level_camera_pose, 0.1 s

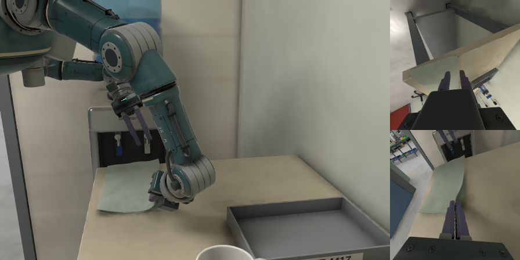R -87 379 725, -37 57 74, 91 39 15, 2. L -151 339 1009, 44 74 -51, 89 -42 15, 23. Camera 409, 0 30 96, 100 0 0
R478595431463557574591539515002 L462585502544574449589458515023

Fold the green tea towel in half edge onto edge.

R478595431463557574591539515000 L460581503545574449589456515026
